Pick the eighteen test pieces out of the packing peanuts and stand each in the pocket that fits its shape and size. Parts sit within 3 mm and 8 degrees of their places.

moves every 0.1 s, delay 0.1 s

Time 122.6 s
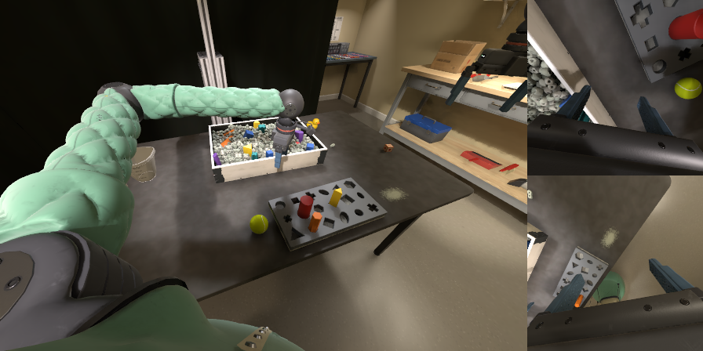C543 R647549375497600499593502463110e678549262 L514609390495600502460500409080e394551381 E524542

L478504549501484502500
L477501551501485502500
L477503549501485502500
L478501548501485502500
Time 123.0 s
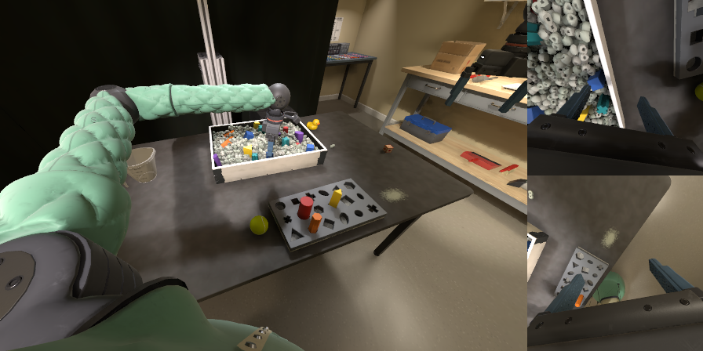C543 R647549375497600499593502463110e678548261 L505610411492600501481499402080e389551379 E524542

L478501547502485502500
L476502548502485502500
L476502549502485502500
L476501548501487502500e511502505
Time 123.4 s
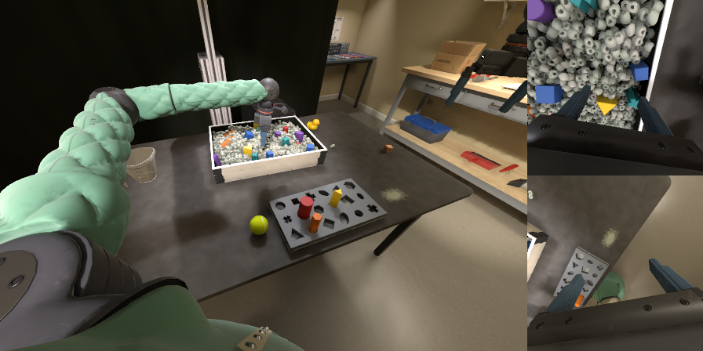C543 R647549375497600499593502463110e678548261 L496611431489599500503501400080e388552378 E524542

L477500549501489502500e514500506
L479500549502491501500e519500509
L480501547502494501500e520503509
L480500544501496501500e521502509
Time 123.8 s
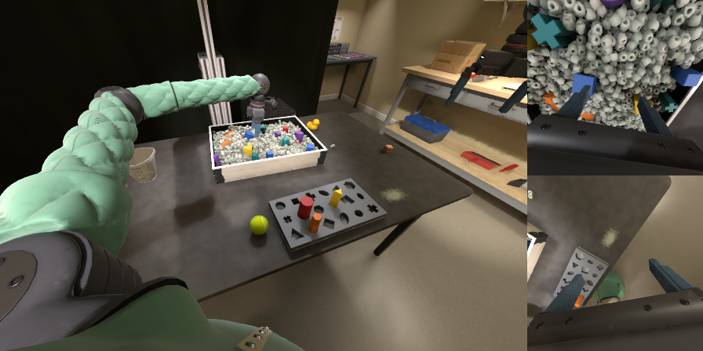C543 R647549375497600499593502463110e679549261 L487613452487599499518502402080e391553379 E524542

L483500533
L490498521
L495498509
hold
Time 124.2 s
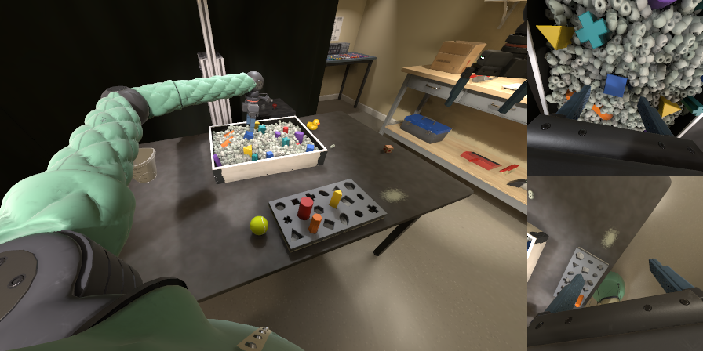C543 R646549375497600499593502463110e679549261 L481613464487599499521502402080e394552380 E524542

hold
L501499499
hold
hold
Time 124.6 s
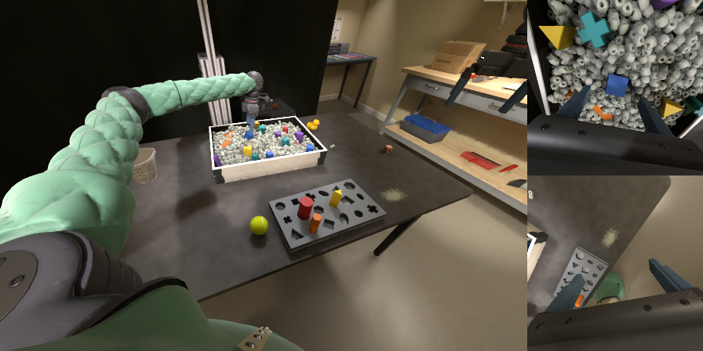C543 R647549375497600499593502463110e679549261 L481613465487599500520502402080e394552381 E524542

hold
hold
hold
hold
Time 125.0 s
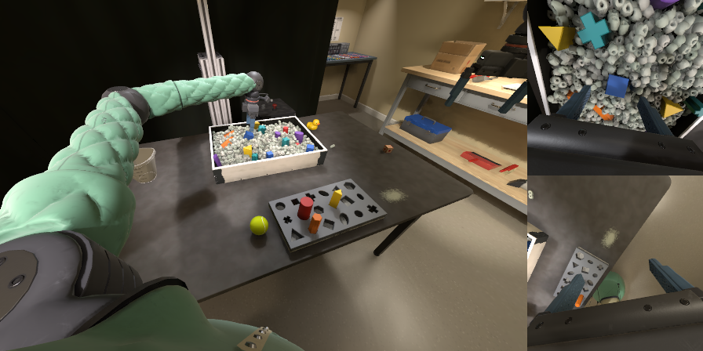C543 R646549375497600499593502463110e679549261 L481613465486599500520502402080e395552381 E524542

hold
hold
hold
hold
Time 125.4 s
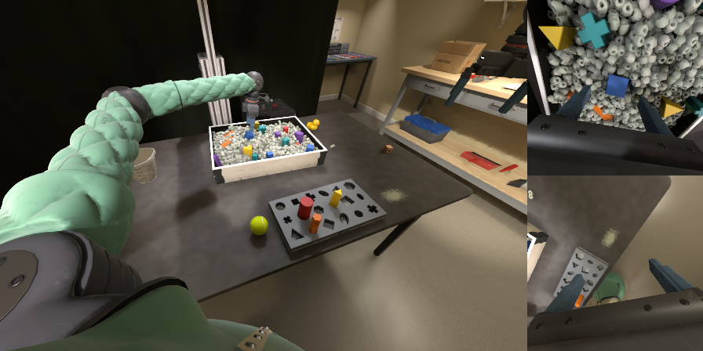C543 R647549375497600499593502463110e679549261 L481613465486599500520502402080e395552381 E524542

hold
hold
hold
hold
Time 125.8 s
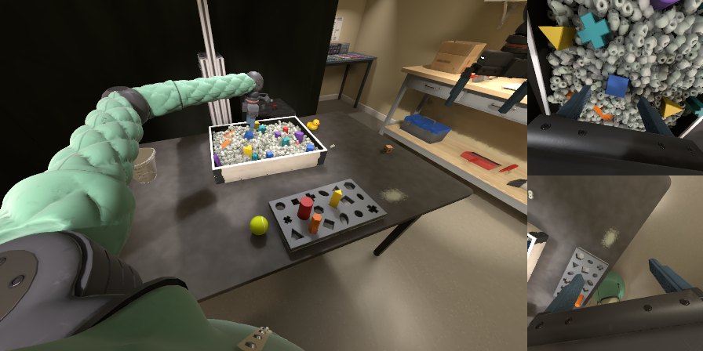C543 R647549375497600499593502463110e679549261 L481613465486599500520502402080e395552381 E524542

hold
hold
hold
hold
